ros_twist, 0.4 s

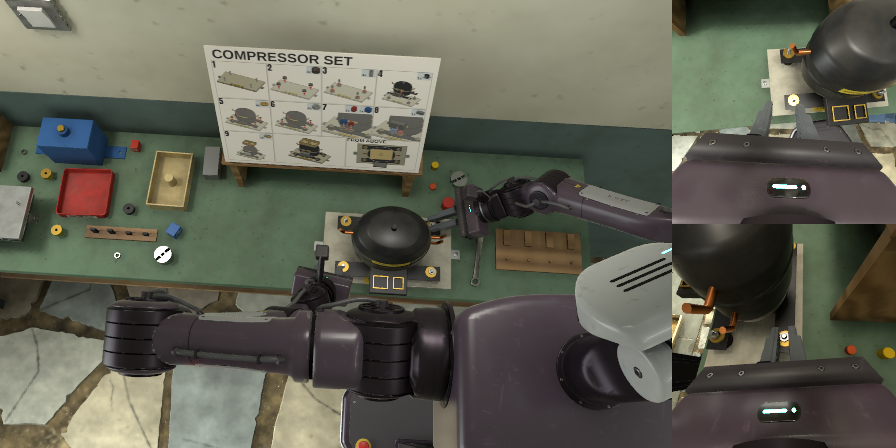R 432 72 58, -8 74 -67, 99 11 0, 12. L 292 305 130, 56 -10 -82, -17 -98 0, 32. Base. Camera -15 275 1339, 32 2 -95, 5 -100 0

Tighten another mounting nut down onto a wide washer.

right_twist: {linear: {x: -0.001, y: -0.002, z: 0.000}, angular: {x: 0.00, y: 0.01, z: -0.71}}
right_gripper: {position: 0.000}
left_twist: {linear: {x: 0.000, y: 0.000, z: 0.000}, angular: {x: 0.00, y: 0.00, z: 0.00}}
left_gripper: {position: 0.032}
cmd_vel: {linear: {x: 0.000, y: 0.000}, angular: {z: 0.000}}
